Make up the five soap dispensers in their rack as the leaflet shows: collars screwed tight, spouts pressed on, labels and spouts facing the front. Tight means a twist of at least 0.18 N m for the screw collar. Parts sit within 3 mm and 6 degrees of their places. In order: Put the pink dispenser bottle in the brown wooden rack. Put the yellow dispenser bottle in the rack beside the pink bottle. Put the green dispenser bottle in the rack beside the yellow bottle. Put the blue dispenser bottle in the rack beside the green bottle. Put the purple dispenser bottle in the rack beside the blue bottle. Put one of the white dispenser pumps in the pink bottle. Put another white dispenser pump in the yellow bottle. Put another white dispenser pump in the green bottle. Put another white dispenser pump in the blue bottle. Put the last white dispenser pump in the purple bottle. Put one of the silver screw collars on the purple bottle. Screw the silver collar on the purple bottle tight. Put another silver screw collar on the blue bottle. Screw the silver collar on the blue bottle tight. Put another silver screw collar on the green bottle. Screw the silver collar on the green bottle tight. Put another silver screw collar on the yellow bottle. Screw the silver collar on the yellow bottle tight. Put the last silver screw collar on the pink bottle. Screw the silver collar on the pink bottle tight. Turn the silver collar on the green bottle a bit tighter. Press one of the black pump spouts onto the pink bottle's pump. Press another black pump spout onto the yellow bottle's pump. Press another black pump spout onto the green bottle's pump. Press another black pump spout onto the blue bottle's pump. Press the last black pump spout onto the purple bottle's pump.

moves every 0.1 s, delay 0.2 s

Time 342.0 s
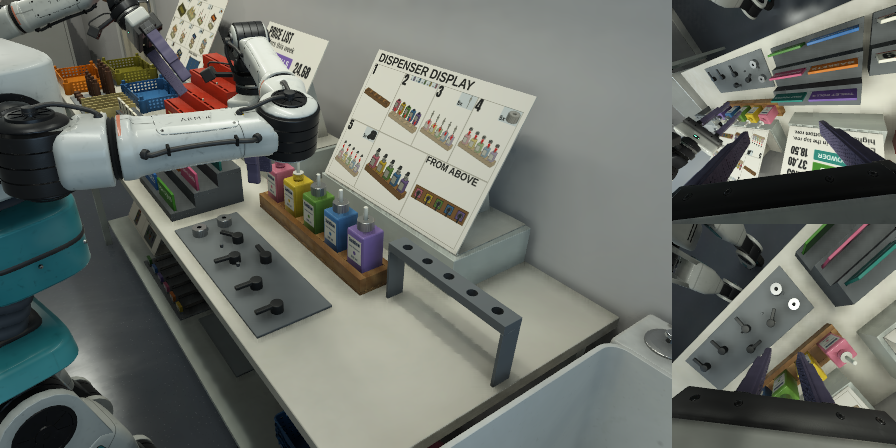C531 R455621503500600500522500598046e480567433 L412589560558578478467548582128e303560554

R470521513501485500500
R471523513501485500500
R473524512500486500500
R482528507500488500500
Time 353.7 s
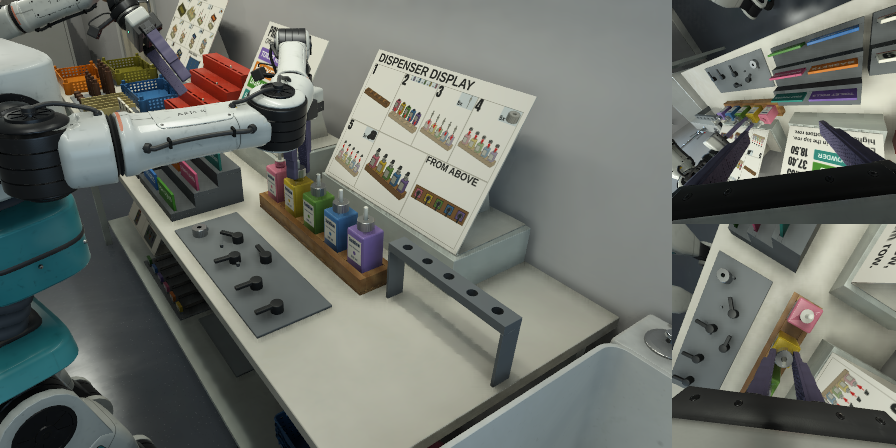C531 R479624514500600501578500563029e477566439 L412589560558578478468548582128e303560554

R499501500500544500500
R499501500500544500500
R500501500500545500500
R500501500500545500500
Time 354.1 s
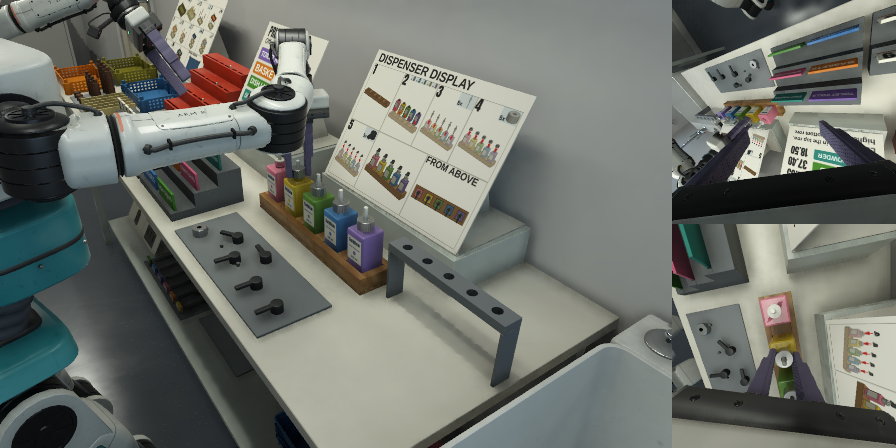C531 R479624513501600500600499508029e477567439 L412589560558578478468548582128e303560554

R500501500500545500500
R500501500500545500500
R500501500500545500500
R500501500500544500500
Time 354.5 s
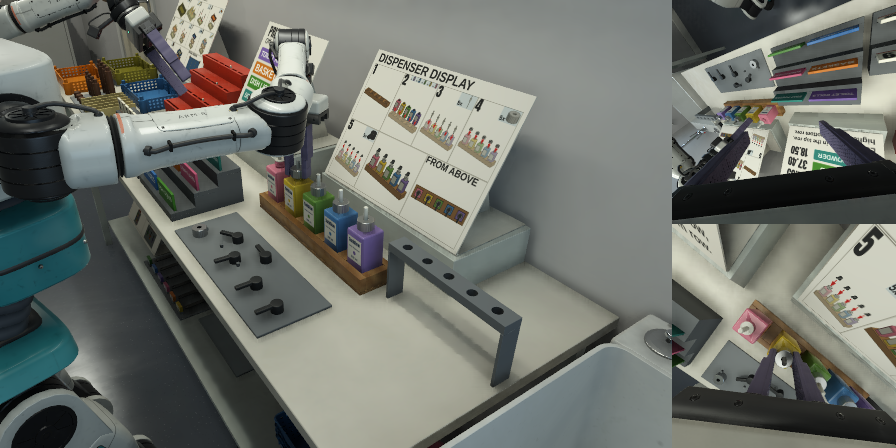C531 R478624513501600500582499442029e477567439 L412589560558578478468548582128e303560554

R500501500500544500500
R500501500500545500500
R500501500500545500500
R500502501500545500500
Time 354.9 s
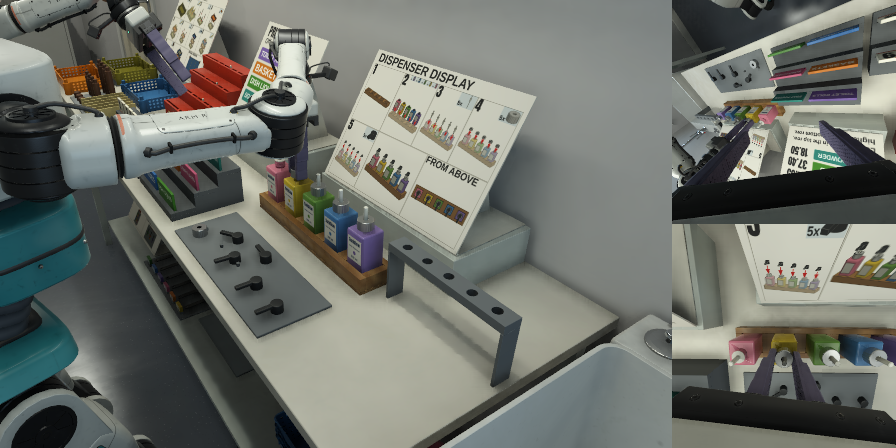C531 R478624513501600500526500404029e477568439 L412589560558578478468548582128e303560554

R500501501500545500500
R500501500500545500500
R500501500500545501500
R500501500500544501500
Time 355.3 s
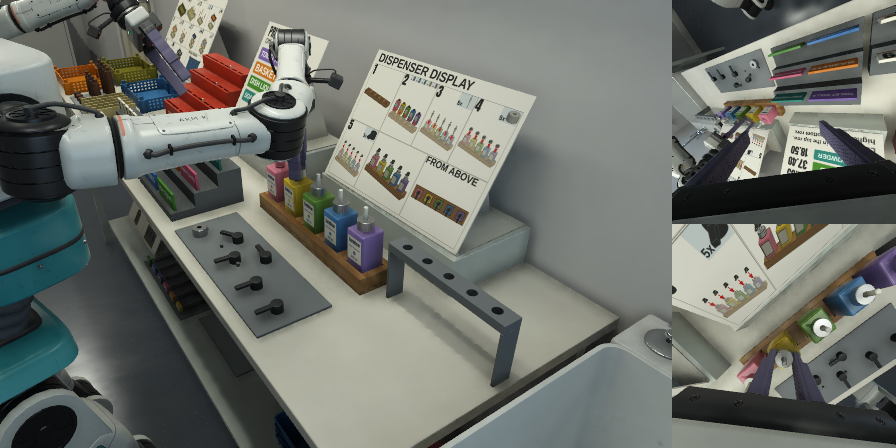C531 R478624514500600499458500409029e477569440 L412589560558578478468548582128e303560554

R500501501500544500500
R500501501500538500500
R500501500500520500500
hold
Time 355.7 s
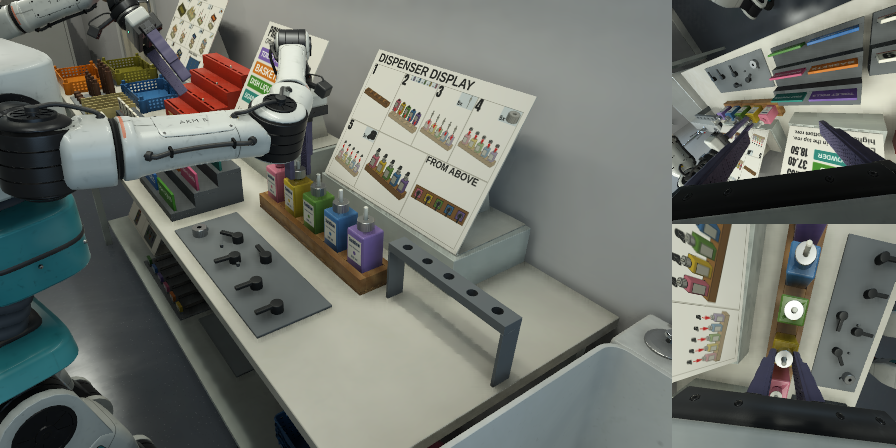C531 R478624514500600500411500455029e476570440 L412589560558578478468548582128e303560554

hold
R500501500500500500514
R500501500500500500512
hold
hold
